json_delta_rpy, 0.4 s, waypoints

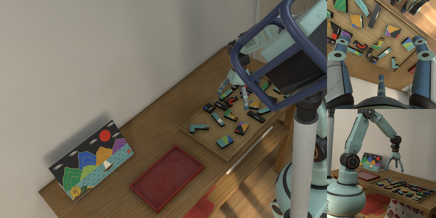R 379 -98 182, -1 -1 -100, 0 100 -1, 142, tips 0 -82 147, 71 41 147, -71 41 147. Base. Camera -226 748 1221, 56 -40 -73, -69 -71 -13

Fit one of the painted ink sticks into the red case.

{"arm": {"position": {"x": 33.7, "y": 108.3, "z": -36.0}, "rotation": {"roll": 0.5, "pitch": -0.3, "yaw": 0.0}, "index": {"index_x": 0.0, "index_y": -0.1, "index_z": 0.0}}, "base": {"forward": -0.2, "left": -0.2, "turn_left": 0.0}}
